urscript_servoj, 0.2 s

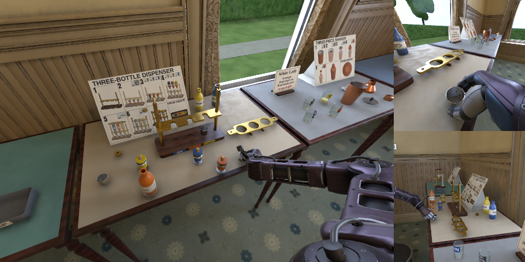R joints 36 70 -74 101 4 -60 159, 482 -408 20, 60 13 -79, 21 -98 0, 31, tips 13 16 104, 20 61 105, 5 59 105, -8 34 53, -17 34 48. Torso joints 649. Base. Head -23 43. Camera 127 -35 615, 67 -28 -68, -39 -92 0
servoj([0.6225, 1.2176, -1.2896, 1.7598, 0.0655, -1.0511, 2.7748])
rq_move(157)
set_thumb([0.013, 0.016, 0.104])
set_index([0.020, 0.061, 0.105])
set_middle([0.005, 0.059, 0.105])
set_ring([-0.008, 0.034, 0.053])
set_little([-0.017, 0.034, 0.048])
set_torso([0.649])
set_base([0.000, 0.000, 0.0000])
set_head([-0.3977, 0.7517])

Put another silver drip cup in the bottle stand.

rq_move(204)
set_thumb([0.014, 0.021, 0.104])
set_index([0.020, 0.057, 0.105])
set_middle([0.005, 0.057, 0.104])
set_ring([-0.009, 0.034, 0.051])
set_little([-0.018, 0.033, 0.046])
set_base([0.000, 0.000, 0.0001])
